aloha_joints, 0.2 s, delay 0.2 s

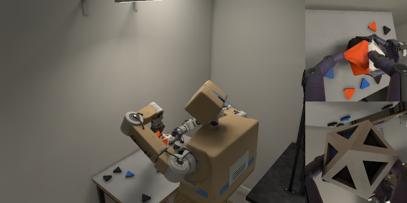R joints 70 50 -92 90 -8 40 -10, 449 -109 138, 10 98 -18, -94 16 32, 87, tips 0 -50 145, 0 53 146. L joints 118 6 -98 96 -56 -1 -89, 457 -46 223, 40 -43 -81, -16 -90 40, 43, tips 0 30 146, 0 -30 147. Torso joints 467. Base. Camera -529 935 1020, 67 -64 -38, -71 -70 -5
[2.059, 0.106, -1.718, 1.668, -0.977, -0.015, -1.557, 0.34, 0.000, 0.030, 0.146, 0.000, -0.030, 0.147, 1.228, 0.880, -1.606, 1.572, -0.140, 0.707, -0.166, 0.69, 0.000, -0.050, 0.145, 0.000, 0.053, 0.146, 0.467, 0.000, 0.000, 0.000]

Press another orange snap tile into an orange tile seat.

[2.029, 0.066, -1.713, 1.675, -0.968, -0.067, -1.492, 0.22, 0.000, 0.021, 0.144, 0.000, -0.017, 0.144, 1.228, 0.880, -1.606, 1.573, -0.139, 0.705, -0.166, 0.57, 0.000, -0.025, 0.144, 0.000, 0.001, 0.135, 0.467, 0.000, 0.000, 0.000]
